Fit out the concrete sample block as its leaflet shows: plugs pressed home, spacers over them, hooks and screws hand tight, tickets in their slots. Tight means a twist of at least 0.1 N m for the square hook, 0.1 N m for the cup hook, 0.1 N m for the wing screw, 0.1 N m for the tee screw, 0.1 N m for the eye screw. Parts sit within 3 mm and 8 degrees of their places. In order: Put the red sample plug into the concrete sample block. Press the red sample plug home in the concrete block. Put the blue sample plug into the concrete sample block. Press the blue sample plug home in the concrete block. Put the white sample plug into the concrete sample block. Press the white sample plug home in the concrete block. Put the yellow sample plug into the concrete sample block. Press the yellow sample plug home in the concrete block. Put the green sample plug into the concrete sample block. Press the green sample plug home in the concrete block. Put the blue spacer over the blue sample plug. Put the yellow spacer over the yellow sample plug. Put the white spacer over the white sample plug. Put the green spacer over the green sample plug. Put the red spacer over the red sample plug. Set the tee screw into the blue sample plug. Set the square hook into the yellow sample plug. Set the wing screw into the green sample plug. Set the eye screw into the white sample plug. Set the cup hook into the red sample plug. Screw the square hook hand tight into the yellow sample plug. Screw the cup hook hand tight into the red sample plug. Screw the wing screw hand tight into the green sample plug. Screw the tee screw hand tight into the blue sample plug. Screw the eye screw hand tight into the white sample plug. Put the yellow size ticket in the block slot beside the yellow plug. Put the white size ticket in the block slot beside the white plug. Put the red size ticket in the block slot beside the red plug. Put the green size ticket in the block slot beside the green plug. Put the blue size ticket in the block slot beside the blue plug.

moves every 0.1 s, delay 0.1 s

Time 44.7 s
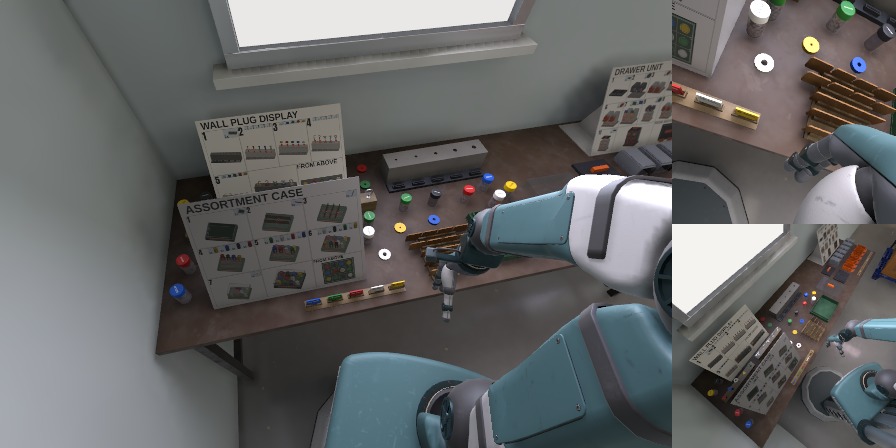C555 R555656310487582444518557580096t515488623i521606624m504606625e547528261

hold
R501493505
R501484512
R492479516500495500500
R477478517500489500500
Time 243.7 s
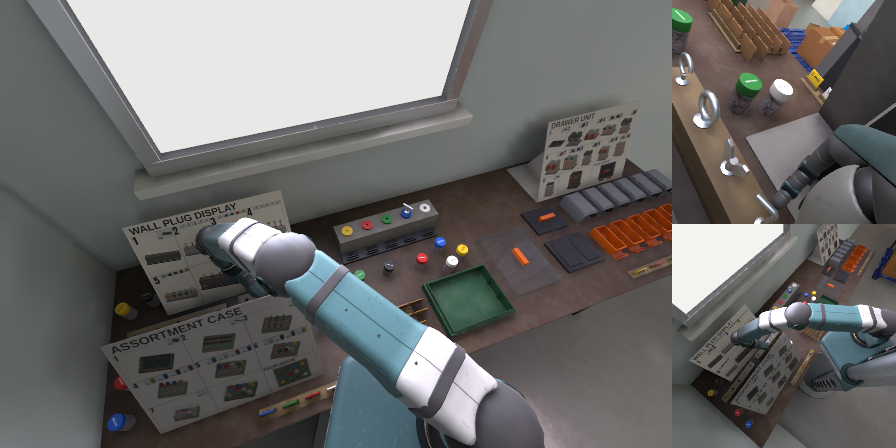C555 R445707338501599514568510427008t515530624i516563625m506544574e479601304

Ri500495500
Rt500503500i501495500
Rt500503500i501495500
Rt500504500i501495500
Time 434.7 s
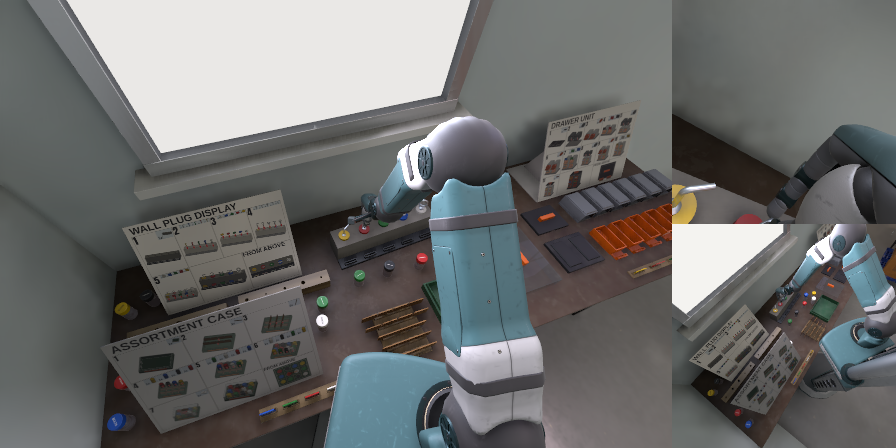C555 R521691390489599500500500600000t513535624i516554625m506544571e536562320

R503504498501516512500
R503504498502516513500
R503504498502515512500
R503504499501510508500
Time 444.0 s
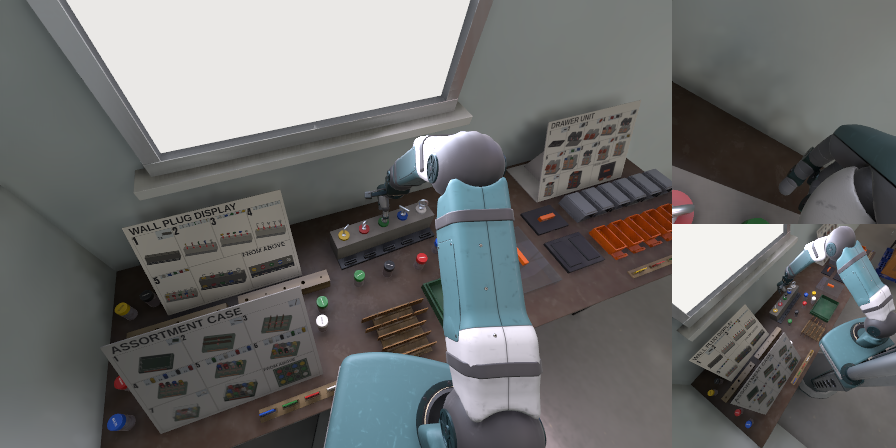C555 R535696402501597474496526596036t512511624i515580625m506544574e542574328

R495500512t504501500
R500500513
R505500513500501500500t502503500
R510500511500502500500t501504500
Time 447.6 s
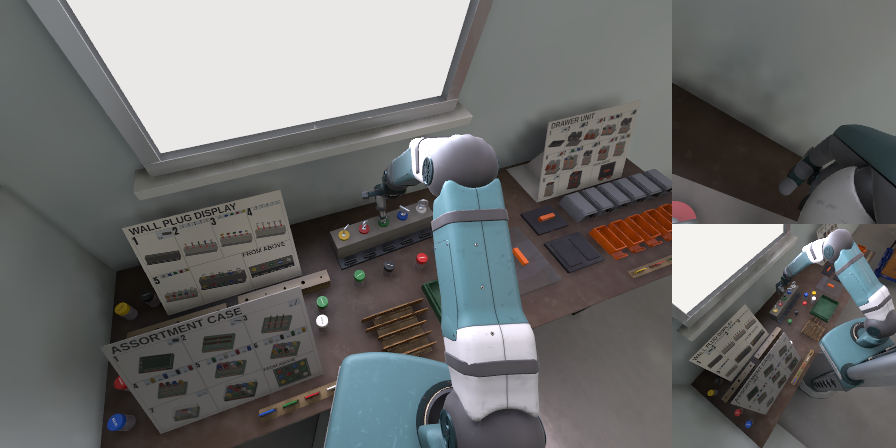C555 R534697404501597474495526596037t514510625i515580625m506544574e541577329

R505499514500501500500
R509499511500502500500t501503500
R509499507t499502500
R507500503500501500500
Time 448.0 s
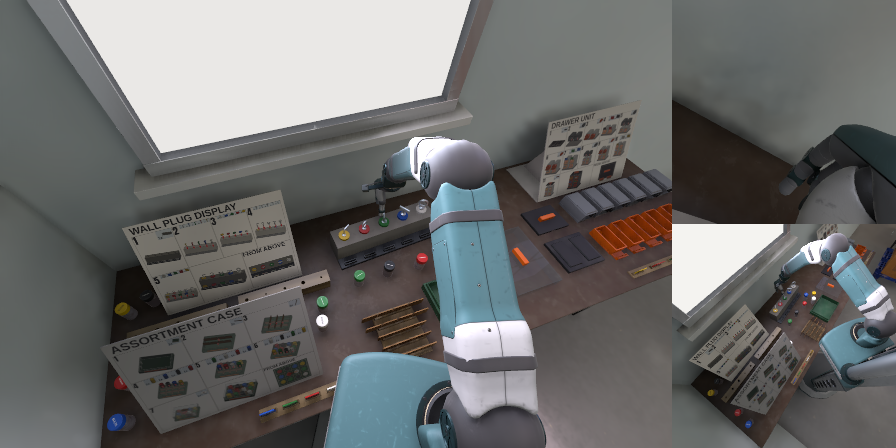C555 R536697409501597474497526597035t516512625i515580625m506544574e543580330

R505500501500501500500
R504500500
hold
hold
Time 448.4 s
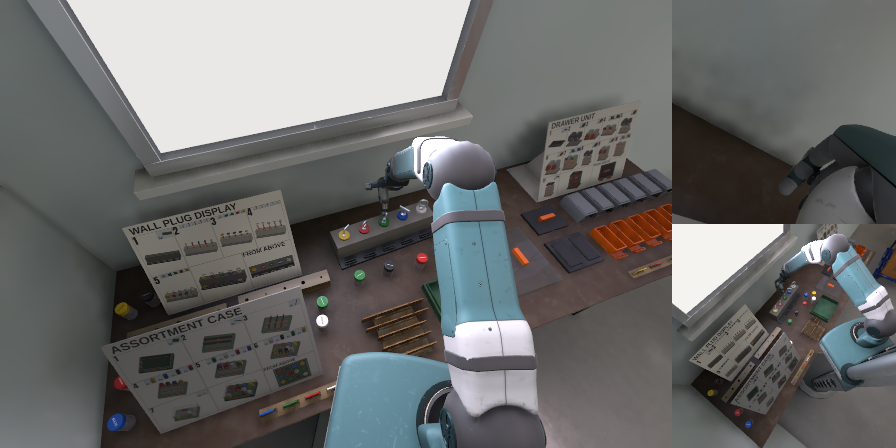C555 R538697410501597474498526597034t516513625i515580625m506544574e543580330

hold
hold
R497502499
R493503498500499500500
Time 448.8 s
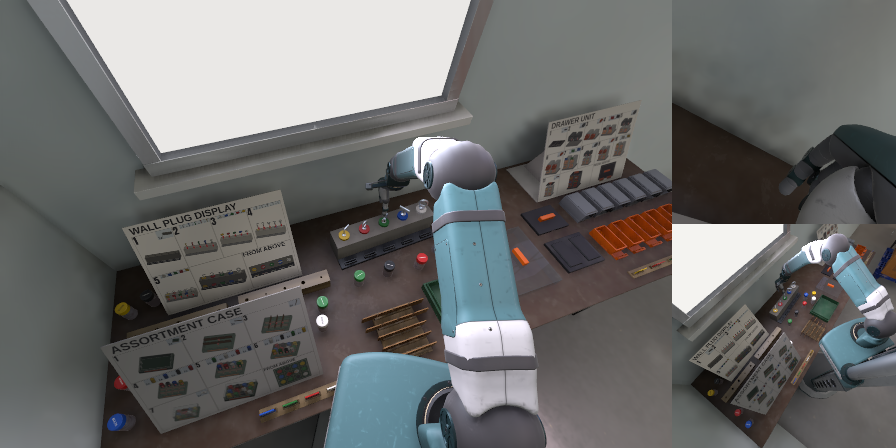C555 R538697410501597474498526597034t515513625i515580625m506544574e543580330

R491505495500498500500
R492506493
R496506494
R499506496
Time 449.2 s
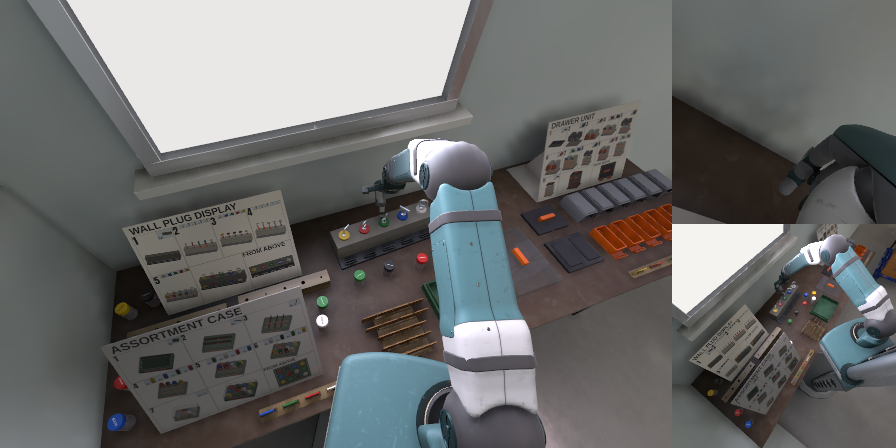C555 R534700408501597474496526597034t515513625i515580625m506544574e542580330

R500506498
R500506499
R500507499
R500508499
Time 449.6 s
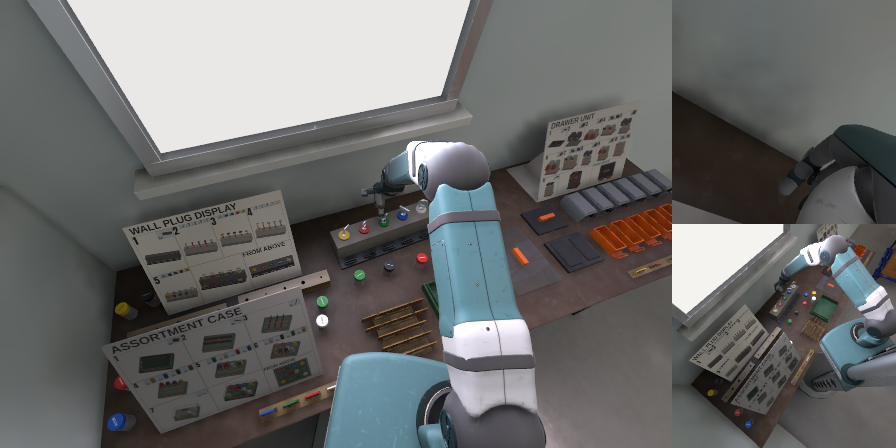C555 R534701408501597474496526596035t515512625i515580625m506544574e542581331

R501509498
R501508498t500503500
R500505498
R499500498
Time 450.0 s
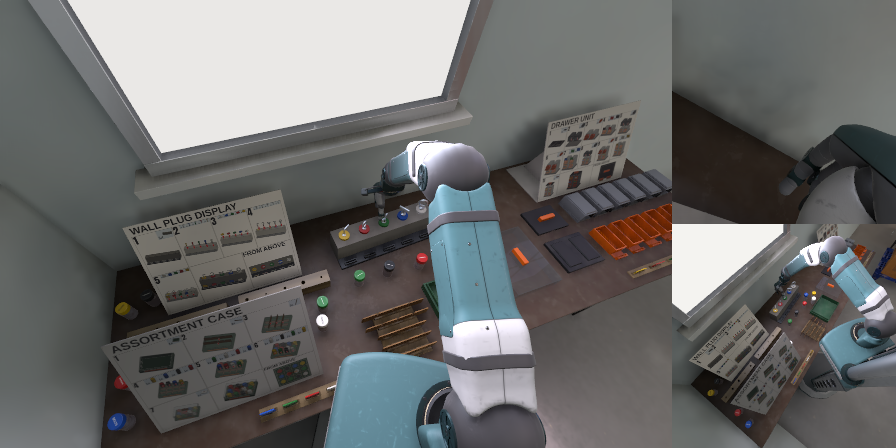C555 R535701408501596473496527596036t516511624i515580625m506544574e542581331

R499491498t499503500
R499481499502499500500
R501477493506496499500t500500499
R504479485510493497500t500499500
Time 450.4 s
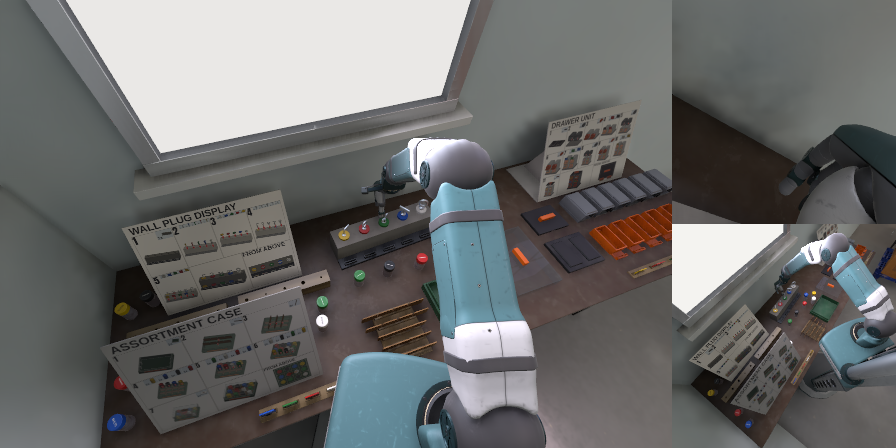C555 R534695407502597476495525597033t515514624i515580625m506544574e542574328

R508484477514492496500
R511489474515491495500
R510493477512493495500
R506497484509495496500
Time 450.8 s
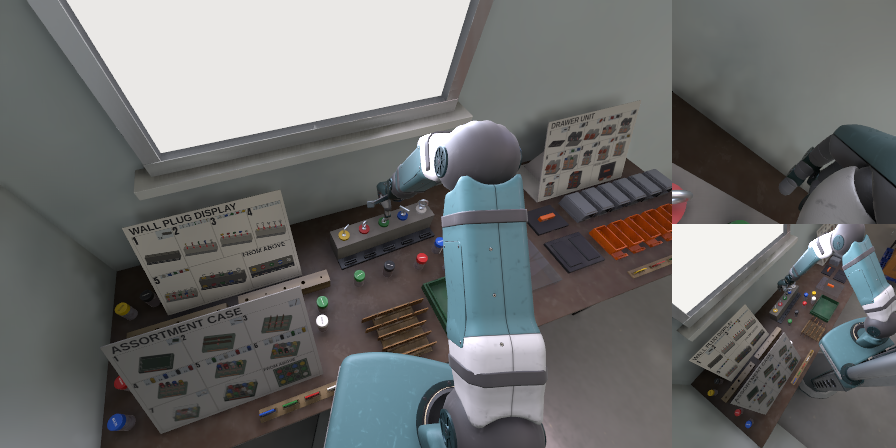C555 R538689398510599496483505598034t515513624i515580625m506544574e543562321

R503499492
hold
R501500501500500500500
hold
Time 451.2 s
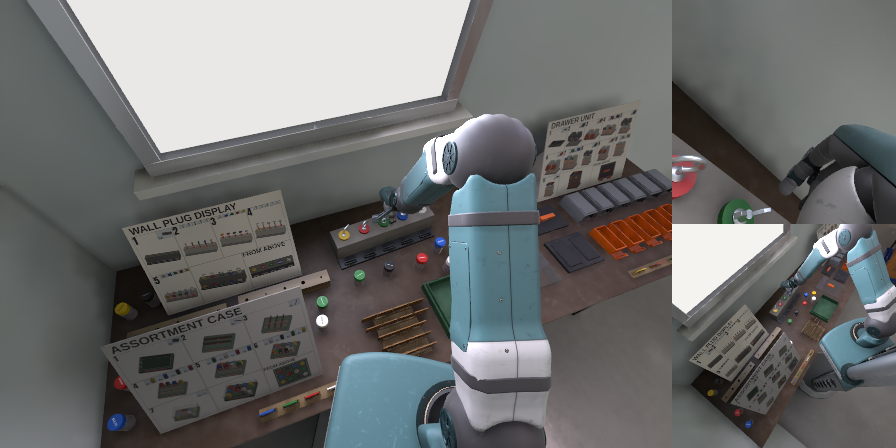C555 R539689395513599503480500598034t515513624i515580625m506544574e543561320

R500500500
R499501500t500506500i500494500
R497508504499503503500t500512500i500488500
R496516507499506505500t500512500i500488500
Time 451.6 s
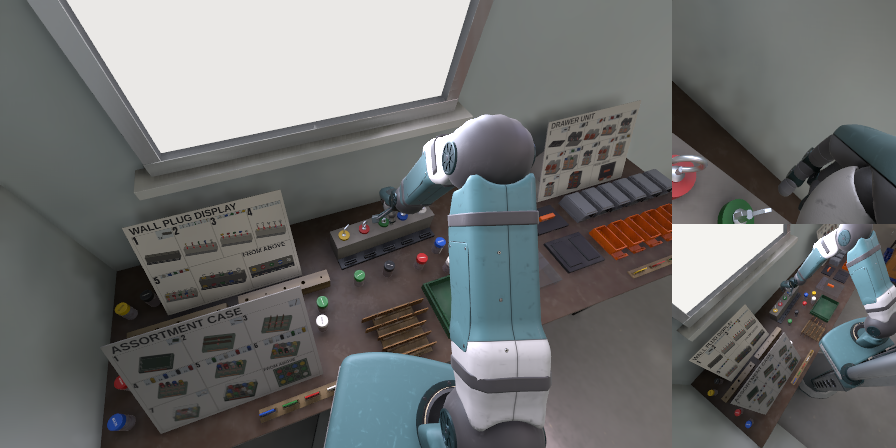C555 R539690396511599502482500598026t515519625i515574625m506544574e543563321

R497518505499505504500t500511500i500490500
R498515503500502502500t500502499i500497499m500500499
R499508500t500503500i500497500m500500501
Rt500501500i500497500m500500499
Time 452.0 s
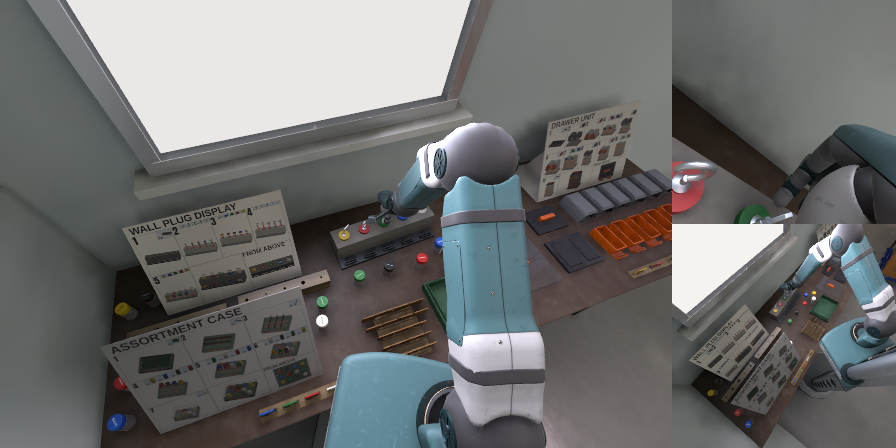C555 R538696397507600501487500599013t515527624i515566625m506544574e543568324

R500501500m500500498
Rt500502500m499500500
R500500500t500505500i500496500m500500501
Ri500496500m500500502
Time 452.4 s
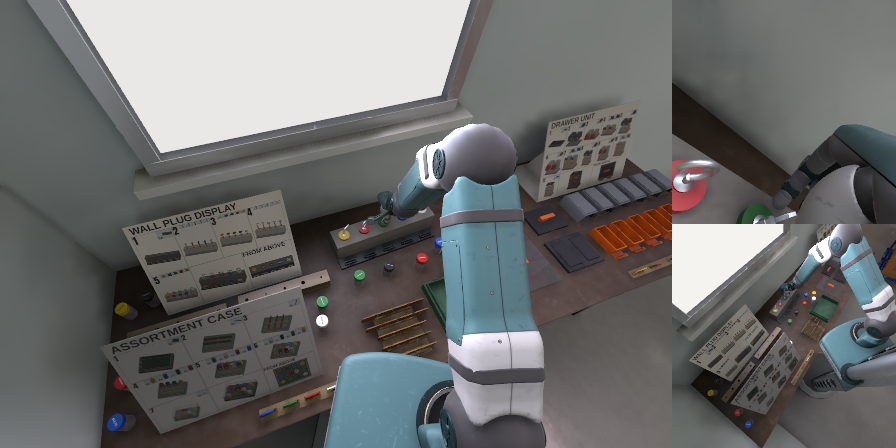C555 R538696397507600501487500599008t515530624i515563625m506543573e543568324

Rt500505500i500495500
Rt501500500i500495500
Rt500499500i500495500
Ri500495500
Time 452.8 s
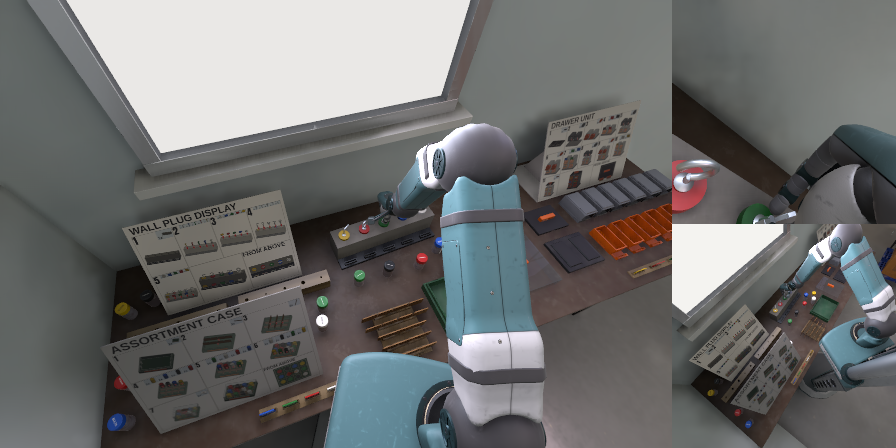C555 R538696397507600501487500599004t515531625i516557626m506544574e543568324

Ri500495500
Rt500503499i500497499
Rt501505499m500500498
Rt501506499i501497499m500500497
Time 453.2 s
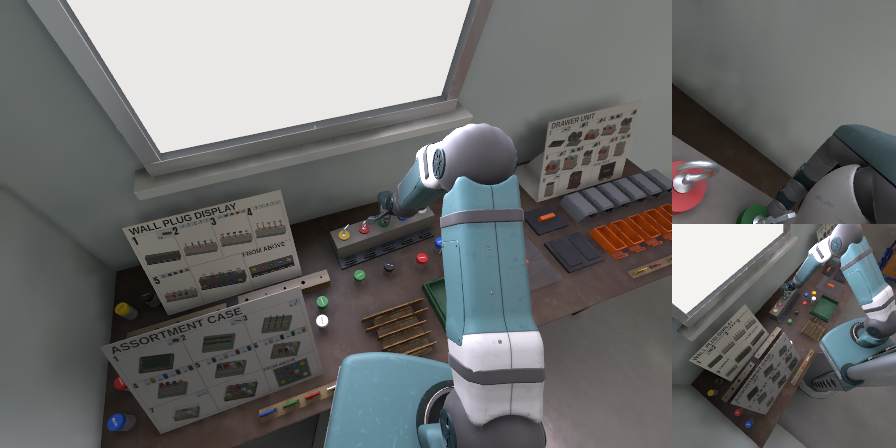C555 R538696397507600501487500599002t515532624i516554626m506544574e543568324

Rm500500497
Rt501504500m500500498
hold
R500500500500501501500m500500499
R501501500500507505500
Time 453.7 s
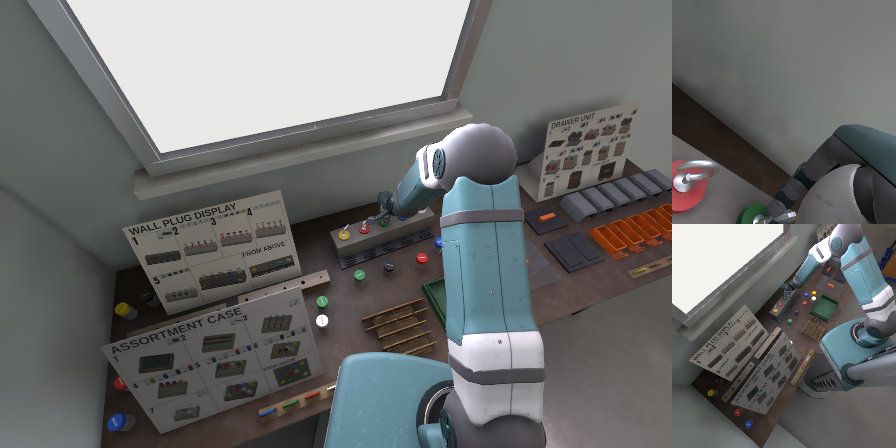C555 R538696397507600501487500599001t515533625i517554626m506544571e543568324

R502501500499513509500
R502501500499516511500
R503502500500516511500
R503502499501516511500
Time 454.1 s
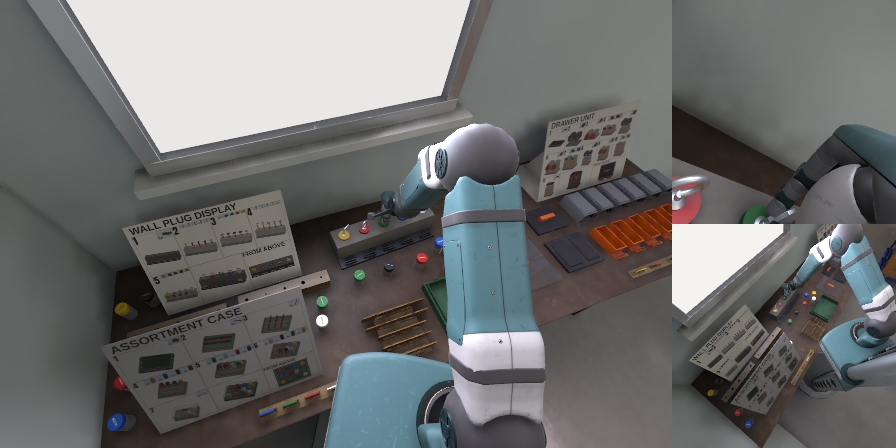C555 R538697397494600500506500600001t513533625i517554626m506544570e544568324

R502501499502516512500
R503502498503516512500
R503502498504516512500t503505499i500495499
R503503498504516513500
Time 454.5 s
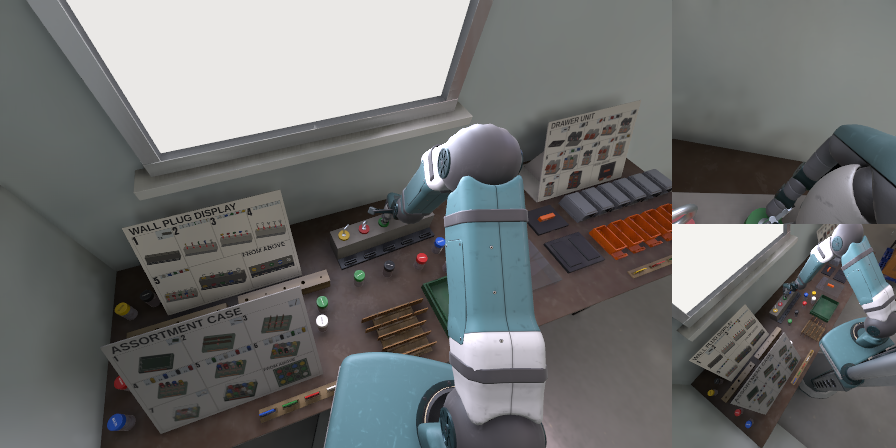C555 R538697397477597508530500595001t512533625i517554626m506544570e545568324

R503503497505515512500
R503502497503510508500t505506499
hold
Rt501505499i501495499
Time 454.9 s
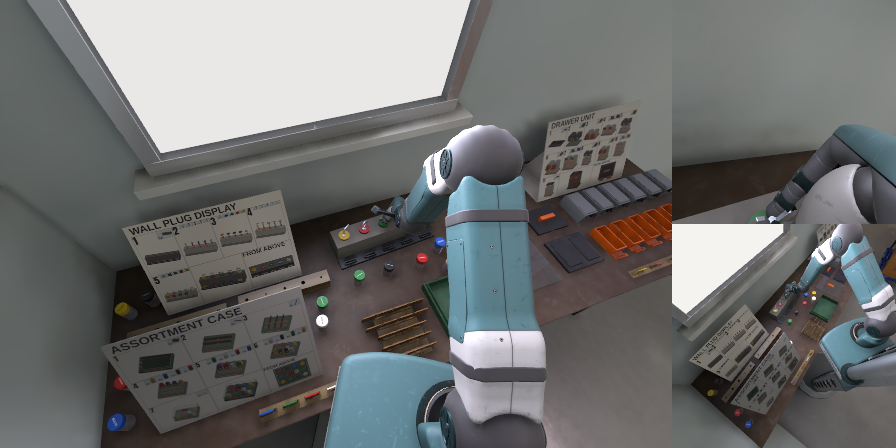C555 R539697397466592518546500589000t513534625i516553626m506544570e546569325

R500501500
Rt500504499i500496499
Rt500501500i500499500
Rt501499500i500501500
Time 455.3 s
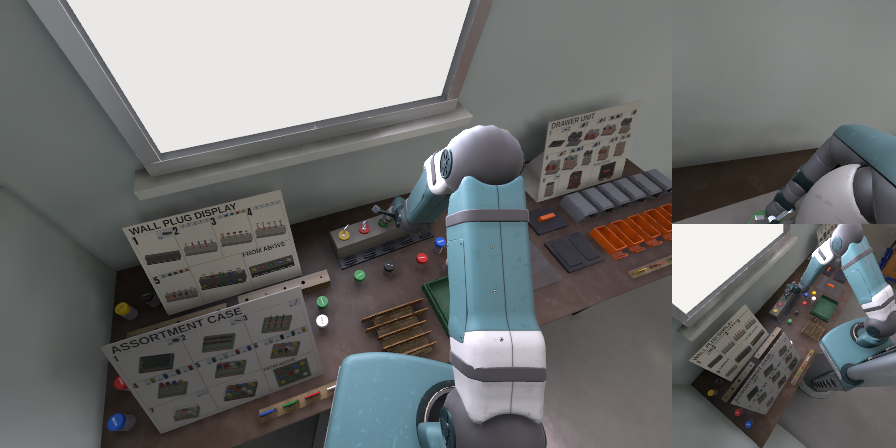C555 R539697397466592518546500589000t513534625i516553626m506544570e546569325

Rt501497500i500503500
Rt500495500i499506500
Rt501484499i498522499m500500502
Rt501478499i498535496m500500503
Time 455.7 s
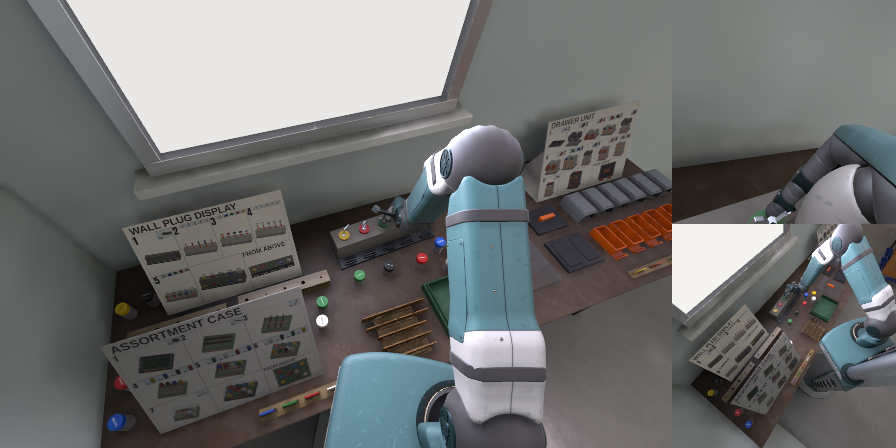C555 R539697397466592517546500589005t514529625i516555627m506544570e546569325

Rt501486499i499526496m500500503
Rt501495500i500510499
Ri501498501m500500501
R500498500
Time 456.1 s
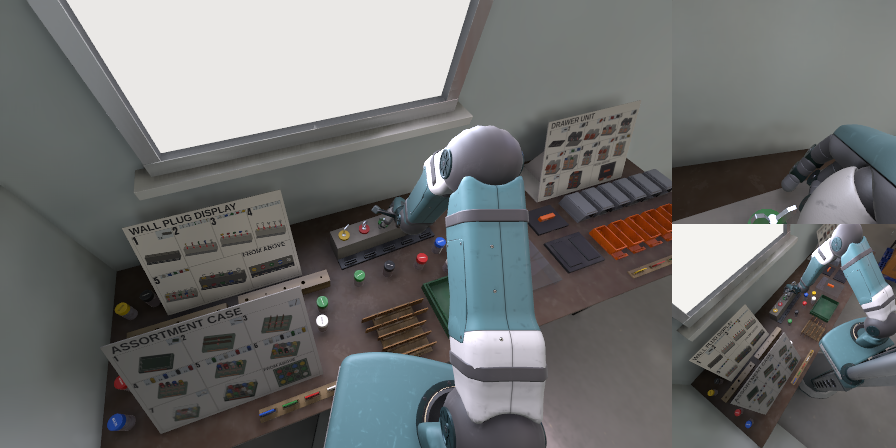C555 R539697397466592517546500589036t515513624i515583624m506544574e546569325

R500490500499499499500i500498501
R500482500498496497500
R500483500494491492500
R499489500489485489500
